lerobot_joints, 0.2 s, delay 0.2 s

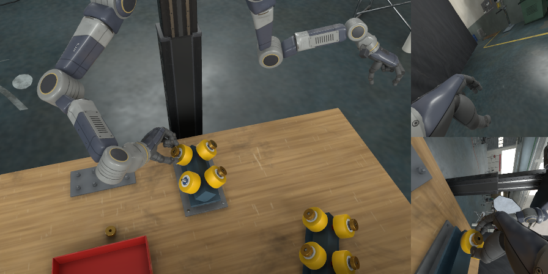R joints 42 60 -79 63 116 -108 -160, 425 -131 124, 0 71 -70, -98 12 12, 37, tips 15 21 125, 24 73 126, 6 73 125, -10 40 66, -21 39 60. L joints 92 23 -18 85 24 -58 -15, 266 698 81, 19 16 -97, -49 -84 -23, 62, tips 15 -8 124, 24 -85 125, 6 -85 125, -10 -40 67, -21 -39 59. Torso joints 664. Base. Camera 1009 -188 870, -63 16 -76, 26 97 0
{"right_j1.pos": 41.9, "right_j2.pos": 60.3, "right_j3.pos": -79.4, "right_j4.pos": 62.7, "right_j5.pos": 116.1, "right_j6.pos": -107.5, "right_j7.pos": -159.7, "right_grip.pos": 39, "right_thumb_x.pos": 14.7, "right_thumb_y.pos": 20.8, "right_thumb_z.pos": 124.7, "right_index_x.pos": 23.9, "right_index_y.pos": 73.1, "right_index_z.pos": 125.8, "right_middle_x.pos": 6.2, "right_middle_y.pos": 72.8, "right_middle_z.pos": 125.1, "right_ring_x.pos": -9.8, "right_ring_y.pos": 39.8, "right_ring_z.pos": 66.0, "right_little_x.pos": -21.1, "right_little_y.pos": 39.0, "right_little_z.pos": 59.7, "left_j1.pos": 91.6, "left_j2.pos": 22.7, "left_j3.pos": -18.1, "left_j4.pos": 84.8, "left_j5.pos": 23.5, "left_j6.pos": -58.1, "left_j7.pos": -14.7, "left_grip.pos": 64, "left_thumb_x.pos": 14.9, "left_thumb_y.pos": -8.3, "left_thumb_z.pos": 124.2, "left_index_x.pos": 23.7, "left_index_y.pos": -84.7, "left_index_z.pos": 125.1, "left_middle_x.pos": 6.2, "left_middle_y.pos": -85.0, "left_middle_z.pos": 124.8, "left_ring_x.pos": -9.6, "left_ring_y.pos": -39.8, "left_ring_z.pos": 66.5, "left_little_x.pos": -21.0, "left_little_y.pos": -39.4, "left_little_z.pos": 59.3, "t1.pos": 664.3, "forward.pos": 0.0, "left.pos": 0.0, "turn_left.pos": 0.0}

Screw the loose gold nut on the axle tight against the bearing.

{"right_j1.pos": 41.9, "right_j2.pos": 60.3, "right_j3.pos": -79.4, "right_j4.pos": 62.7, "right_j5.pos": 116.2, "right_j6.pos": -107.5, "right_j7.pos": -159.5, "right_grip.pos": 26, "right_thumb_x.pos": 14.8, "right_thumb_y.pos": 28.0, "right_thumb_z.pos": 124.7, "right_index_x.pos": 23.9, "right_index_y.pos": 64.8, "right_index_z.pos": 125.8, "right_middle_x.pos": 6.2, "right_middle_y.pos": 67.8, "right_middle_z.pos": 125.1, "right_ring_x.pos": -9.9, "right_ring_y.pos": 39.8, "right_ring_z.pos": 65.9, "right_little_x.pos": -20.9, "right_little_y.pos": 38.9, "right_little_z.pos": 59.7, "left_j1.pos": 91.6, "left_j2.pos": 22.7, "left_j3.pos": -18.1, "left_j4.pos": 84.8, "left_j5.pos": 23.5, "left_j6.pos": -58.1, "left_j7.pos": -14.7, "left_grip.pos": 65, "left_thumb_x.pos": 14.9, "left_thumb_y.pos": -8.8, "left_thumb_z.pos": 124.2, "left_index_x.pos": 23.7, "left_index_y.pos": -84.1, "left_index_z.pos": 125.1, "left_middle_x.pos": 6.1, "left_middle_y.pos": -85.2, "left_middle_z.pos": 124.8, "left_ring_x.pos": -9.7, "left_ring_y.pos": -40.3, "left_ring_z.pos": 66.1, "left_little_x.pos": -20.9, "left_little_y.pos": -39.3, "left_little_z.pos": 59.3, "t1.pos": 664.3, "forward.pos": 0.0, "left.pos": -0.1, "turn_left.pos": 0.0}
